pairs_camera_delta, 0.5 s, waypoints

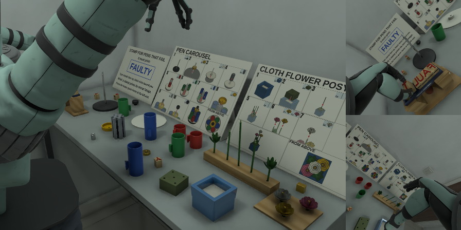R -13 -211 745, 1 92 39, 87 -20 44, 81, tips 13 -10 103, 18 89 104, 3 89 105. L -467 -141 1400, 1 92 39, -77 26 -59, 9, tips 13 -23 105, 13 -53 105, 5 -38 53. Base. Camera 530, -1 -92 -39

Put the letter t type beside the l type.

R: position x=+0 y=+0 z=-1 rotation rx=+0.0 ry=-0.1 rz=+0.1 | L: position x=+1 y=+8 z=+2 rotation rx=+0.2 ry=+0.0 rz=-0.2 grip=-9 thumb thumb_x=+1 thumb_y=-12 thumb_z=-3 index index_x=+1 index_y=+11 index_z=-3 middle middle_x=+0 middle_y=+0 middle_z=+1 | base forward=+0 left=+0 turn_left=+0.0
